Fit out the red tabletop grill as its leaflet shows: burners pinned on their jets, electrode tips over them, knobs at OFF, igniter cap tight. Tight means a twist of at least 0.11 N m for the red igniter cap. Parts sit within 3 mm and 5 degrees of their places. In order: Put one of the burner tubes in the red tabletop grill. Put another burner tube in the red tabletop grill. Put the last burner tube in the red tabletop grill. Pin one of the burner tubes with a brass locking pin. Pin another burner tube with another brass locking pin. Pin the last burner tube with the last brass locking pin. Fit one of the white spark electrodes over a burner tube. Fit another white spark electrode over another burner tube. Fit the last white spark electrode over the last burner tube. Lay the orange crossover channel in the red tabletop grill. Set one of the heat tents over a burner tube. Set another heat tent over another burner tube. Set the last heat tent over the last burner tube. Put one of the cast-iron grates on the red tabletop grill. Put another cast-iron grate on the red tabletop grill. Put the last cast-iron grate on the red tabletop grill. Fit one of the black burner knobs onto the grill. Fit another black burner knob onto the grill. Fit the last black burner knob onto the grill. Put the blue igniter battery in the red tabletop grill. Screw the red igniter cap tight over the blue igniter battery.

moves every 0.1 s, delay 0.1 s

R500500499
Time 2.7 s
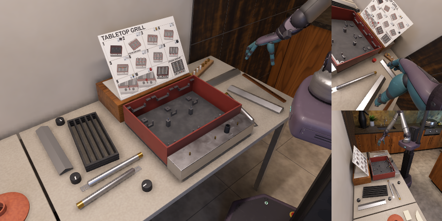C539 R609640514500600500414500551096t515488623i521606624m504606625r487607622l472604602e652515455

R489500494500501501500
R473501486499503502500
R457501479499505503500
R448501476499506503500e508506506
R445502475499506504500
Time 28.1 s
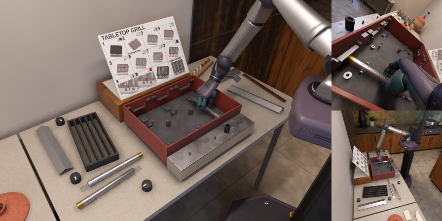C539 R551693492502600497420500439016t514531624i523562625m506562625r490543556l478542551e597562488

R501499498
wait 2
R501499499t502519493i499491497m499490495
Rt501507498i500497499m499496498
Rt500499500i500501500m500501500
Rt500497500i500503500m500503500
Rt500496500i500505500m501505500
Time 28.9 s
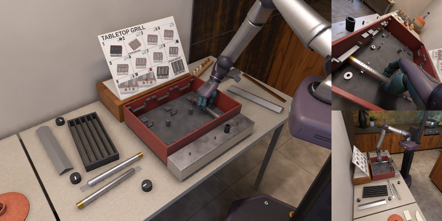C539 R551693492502600497420500439019t515529624i524563625m507563625r490543556l478542551e597562488

Rt500491500i500510500m500510500r500498504l501498502
Rt500493500i500507500m500508500r500499503l501497503
Rm499505500r500498507l501498506
R500500499500500501500t500499500r500500504l500500504
Rr500499503l500500503
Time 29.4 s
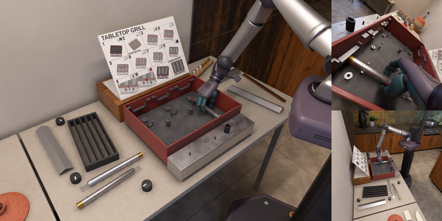C539 R551693492502600497420500439037t515521624i523572625m507573625r490541561l479539555e597562488

Rr500500502l500500502
Rr500500502
R501499499r500500502l500500502
Rr500500502
hold
Rr500499501
Rr500499501
R500496499i500501500
R500489499
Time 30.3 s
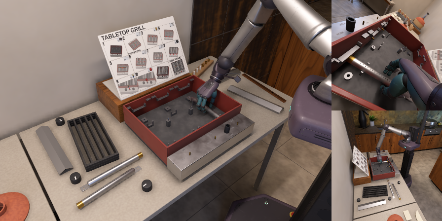C539 R551693492502600497420499439037t515521624i523572625m506573625r490540566l478539559e598562488

R500482499t500499500
R500478500e503482494
R500470500t500498500i500501500m500502500e504476491
R500458500e506466487
R501447500t501498500i500502500e506458481
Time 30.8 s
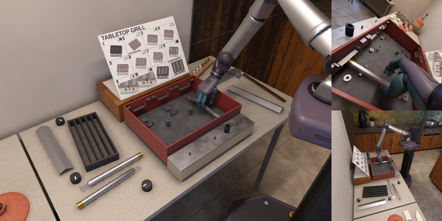C539 R551687492502600497420500439038t514520624i523573625m506573625r490540566l478539559e598557487

R501441499e507454477
R498448497500503500500e506460478
R490463493500510500500e504469481
R484478490500517500500e502479486
R481486489501521500500e502484488
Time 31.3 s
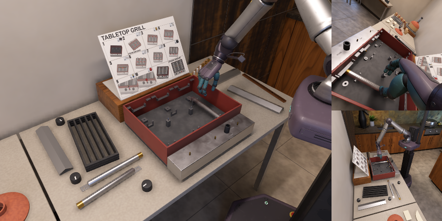C539 R549666491501600498417500444042t515518624i524575625m506575625r490540566l478539559e601539477

R481489488501522500500e503485490
R481490488501523500500
R481490488501523500500
R480490488501523500500
R480490488501522500500
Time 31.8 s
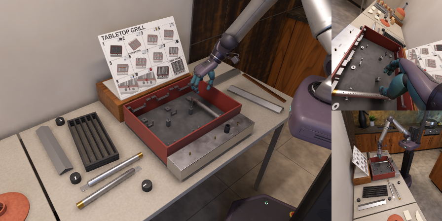C539 R541662487501600498404500472042t515518624i524575625m506575625r490540566l478539559e602533473

R480491488501522501500
R482491488501521501500e515499505
R485493489501519500500e522505513
R487496489501516499500e539522531
R488494491501514499500e550536542
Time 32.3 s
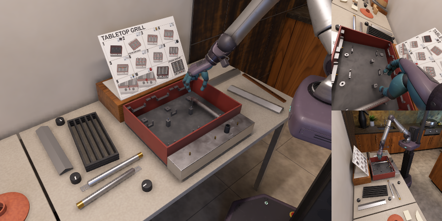C539 R533659483500600499400500501042t515518624i524575625m506575625r490540566l478539559e608533476

R489492493500513500500
R491490497501511501500
R493492499501508501500
R495496499501505501500
hold
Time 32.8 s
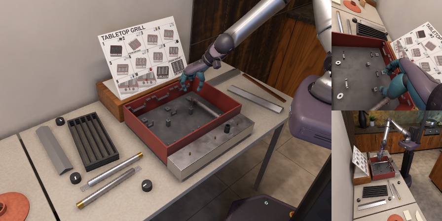C539 R529657481501600500401501516042t515518624i524575625m506575625r490540566l478539559e621544486

hold
R501499499
hold
hold
B501502500
B504511500
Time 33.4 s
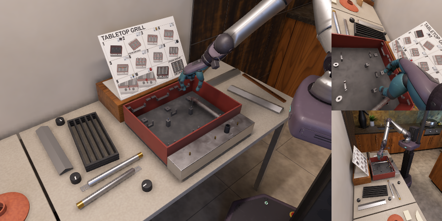C539 R528656481500600500402500518042t515518624i524575625m506575625r490540566l478539559e621545487

B509523500
B514537500
B518547500
B521555499
B523559499
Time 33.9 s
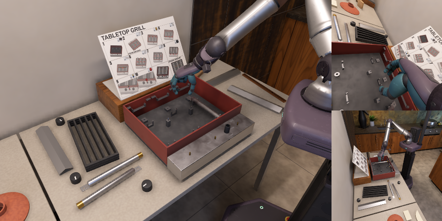C539 R514656470500600500402500518042t515518624i524575625m506575625r490540566l478539559e605545474

B523559499
B522556500
B520551500
B516543500
B512532499
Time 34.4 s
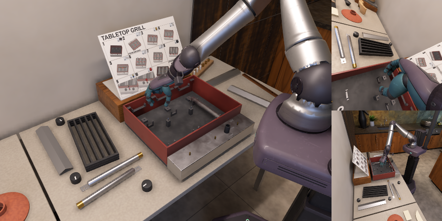C539 R490656450500600500402500519042t515518624i524575625m506575625r490540566l478539559e582545456

B507518499
hold
hold
hold
hold
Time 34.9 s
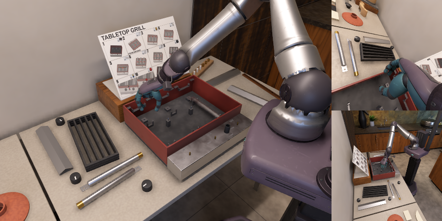C539 R485656447500600500402500519042t515518624i524575625m506575625r490540566l478539559e578545453

hold
hold
hold
hold
R491504483500505500500
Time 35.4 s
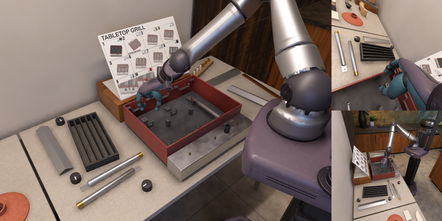C539 R485656447500600500402500519042t515518624i524575625m506575625r490540566l478539559e578545453

R481509467500511500500t500501500
R472511454500516500500t500506500i500498500m500498500r500500499l501500499
R468511451500518501500t500501500i500501500m500501500r500501500l501500500
R468510450501518501500t500505500i500498500m500498500r500500499
R469511449501518501500t500499500i501500500m500501500r500500501l500500501
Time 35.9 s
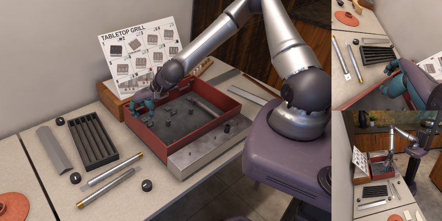C539 R476660433500600500406501535038t515521624i524575625m506574625r490540566l479539559e567560458

R470510448500518500500i500499500m500499500
R470512448500517500500
R472518452500515500500
R476526458501513500500m500501500
R478532463501512500500t500504500i500498500m500499500r500500499l500500499
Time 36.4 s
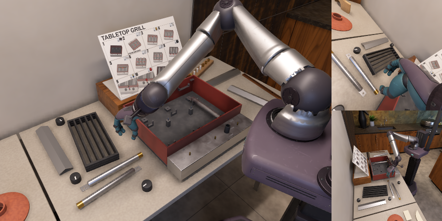C539 R465665415500600500416500554038t515521624i524574625m506574625r490540567l479539560e548569453

R480534466500511500500t500499500i500501500m500501500l500499500e454537474
R480534466500511500500t500504500i500498500m500498500l500500499e458537472
R480535466500511500500t500499500i500501500m500501500l500500501e460539470
R480537465500511500500t500499500i500499500m500499500
R480536466500510501500
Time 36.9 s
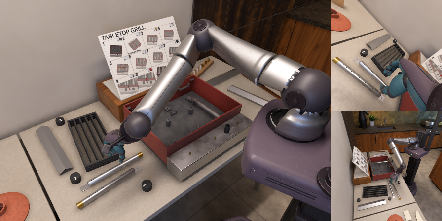C539 R456678401501600500426501567035t515523624i524573625m506573625r490540566l479539559e529583442

R483533470500509501500
R486525477501507501500
R491515485
R495508492500503500500
R498504496
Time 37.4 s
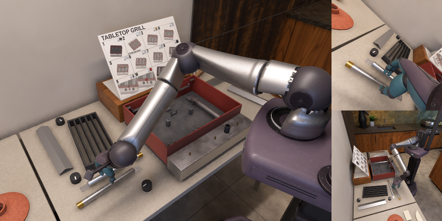C539 R448690390500600500434500575037t515521624i524573625m506573625r490540566l479539560e517594430

hold
hold
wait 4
R502499501
R502498502
hold
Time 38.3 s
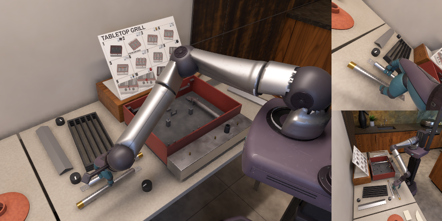C539 R448692388501600500435501576037t515521624i524573625m506573625r490540566l479539560e516595429

hold
hold
R502506501
R502512501
R502516501
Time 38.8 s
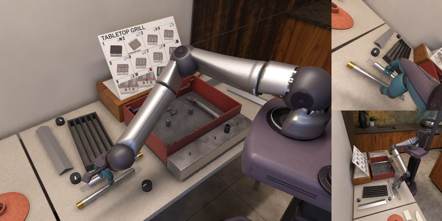C539 R448692389500600500435501576037t515521624i524573625m506573625r490540566l479539560e516595429

R502517501
R502517501
R502517502
R502514501
R502511501
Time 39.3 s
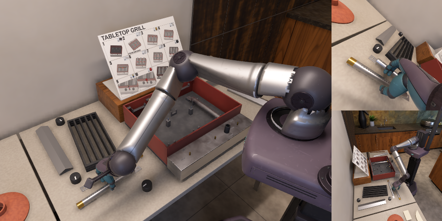C539 R448700389501600500435501576037t515521624i524573625m506573625r490540566l479539560e516600427

R501508501
hold
hold
R501500500
Rm500500501
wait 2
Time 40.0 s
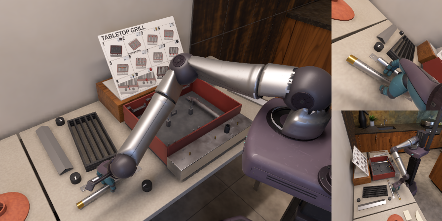C539 R448702389500600500435500576036t515521624i524573625m506572625r490540566l479539560e516601426

Rt500504500i500496500m500495500
hold
Rt500504500i500496500m500494500
Rt500504500i500496500m500495500
Ri500496500m500495500
Rt500504500i500496500m500494500
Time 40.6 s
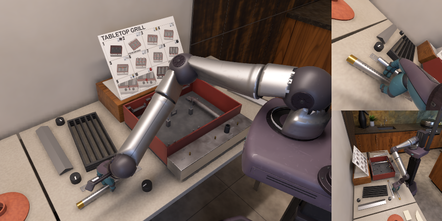C539 R448702389500600500435500576027t515525624i524568625m506566626r490540566l479539560e516601426

Rt500504500i500496500m500497500
Rt500504500i500496500m500500499
Rt500499500i500496500
Rt500501500i500499500m500498499
Rt501512497i499495499m500492498r500500499l500500499
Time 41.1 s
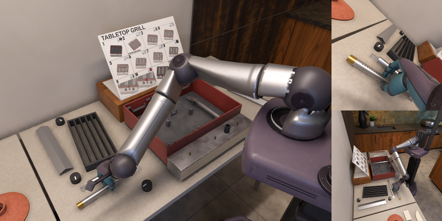C539 R448702389500600500435500576021t515527625i524562626m506563625r490540566l479539560e516601426

Rt502524492i498490496m499487495r500500497l501500497
Rt503532487i498486494m499484493
Rr500500497
Ri498486495r500500497l501500497
hold
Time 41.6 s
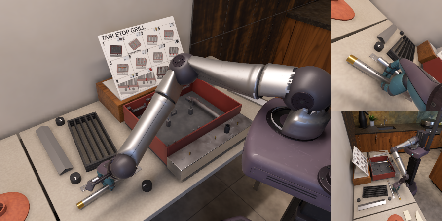C539 R448702389501600500435501576016t515530624i524561625m506562625r490540562l479539557e516601426

Rm499484493r500500497
Rr500500497l500500498
hold
hold
R502494500r500501498l500501498e502500503
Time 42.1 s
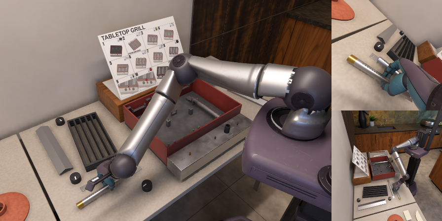C539 R448702389501600500435500576016t515531624i523562625m506562625r491540558l479539553e516601426

R502490500
R502485500
R502482501t503529488m500484492r499501499l500501499
R503472502
R505462502
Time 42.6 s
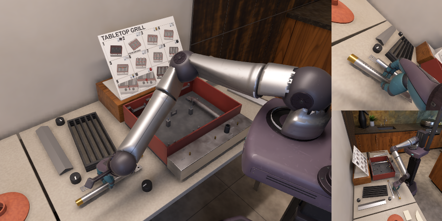C539 R448697389500600500435500576016t516531624i523562625m507562625r490541556l479541551e516598428

R506454502r500502499l500501499e507472513
R507451502e508472513
R507451503
R505450503
R505450502e508471509
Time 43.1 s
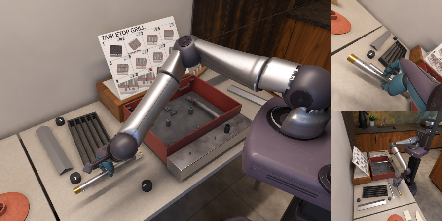C539 R450678390500600500435500576016t516531624i523562625m507562625r490543556l478542550e519586433

R507453503500499500500
R514465512500493500500
R522480525500487500500
R529490533500482500500e542482536
R532495537500480500500e548484538
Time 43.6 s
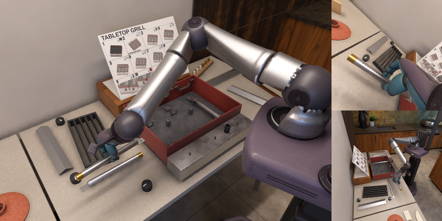C539 R456666396500600500427500569016t516531624i523562625m507562625r490543556l478542550e528576442

R532496537500479500500e552485536
R531496538500479500500
R531496538500479500500
R531495537500479500500
R532495537500479500500
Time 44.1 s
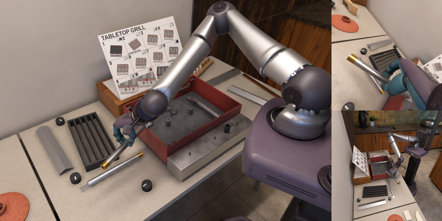C539 R468665411500600500411500545016t516531624i523562625m507561625r490543556l478542550e550569454

R532496537500479500500
R531496537499480500500
R531497537499480500500
R531497538499480500500
R532498539500479500500
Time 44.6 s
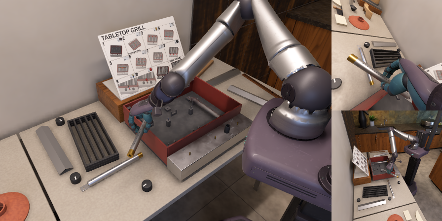C539 R480664426501600500402501517016t516531624i523562625m507561625r490543556l478542550e570558458

R534499541500479500500
R535502543500478500500
R537503545500478501500e485452471
R537503546500478501500e480462473
R539502545500478501500
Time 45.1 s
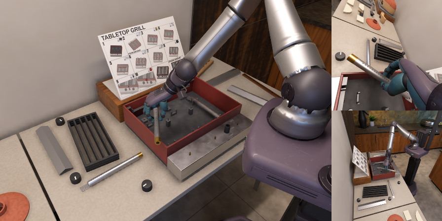C539 R494665444500600501401500487016t516531624i523562625m507561625r490543556l478542550e572541450

R541502544499478500500
R541503543499478499500
R540504543500478499500t502529488m498483491e498506504
R540505543500477499500e497512507
R540506543500478499500e495515509
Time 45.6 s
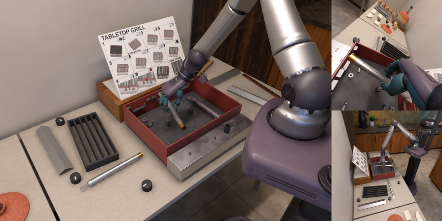C539 R508666460500600500408500460016t516531624i523562625m506561625r490543556l478542550e569538448

R535505537500481499500e490515507
R527503529500485500500e487512504
R517502518500490500500
R510500510500494500500
hold
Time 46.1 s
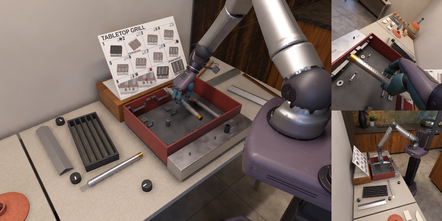C539 R520668473500600500420500440016t516531624i523562625m505561625r490543556l478542550e566543450

hold
Rt501529488m501484492
hold
hold
hold
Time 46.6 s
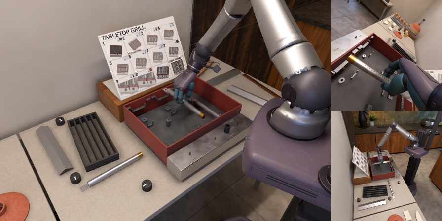C539 R521668473500600500421500439016t516530624i523561625m508561625r490543556l478542550e566544450

hold
R500499498
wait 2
R500506499
R501513500
R501519500
R500519500
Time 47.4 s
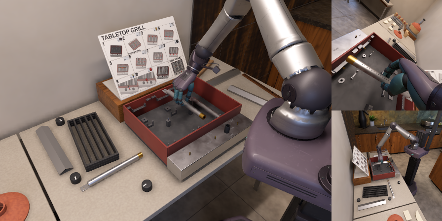C539 R521670473500600500421500439016t515530624i523561625m508561625r490543556l478542550e565545451

R500519498i499487495
R501518499
R501519499
R501519499i497489496m497483492e500516507
R501519498e500516507
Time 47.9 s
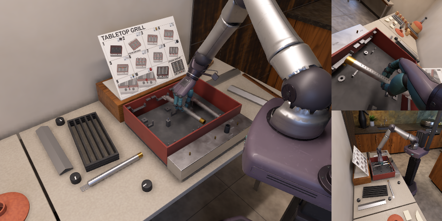C539 R520678474500600500421500439016t515530624i525560625m508561625r490543556l478542550e564552454

R501518498e500516507
R501518498e499516506
R501518499e499516506
R501516499t503529488i498488495e499514505
R500512499e499511504
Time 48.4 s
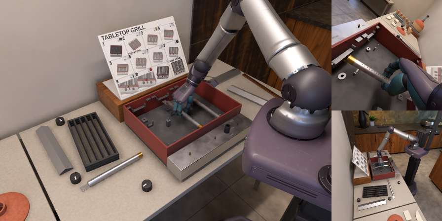C539 R521686473500600500421500439016t515530624i523561625m507561625r490543556l478542550e564558456

R500509499e499509503
R500507499e499508502
R500506500e499507502
R500506500e499507502
R500505500
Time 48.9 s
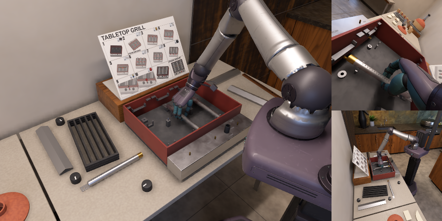C539 R521691473500600500421500439016t515530624i523561625m507561625r490543556l478542550e564563458

hold
R500502499
R500501499
hold
hold
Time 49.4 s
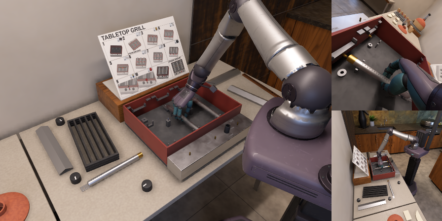C539 R521693474500600500421500439016t515530624i523561624m507561625r490543556l478542550e564564458

hold
R502499497
R503499495
R504499494
R504499494
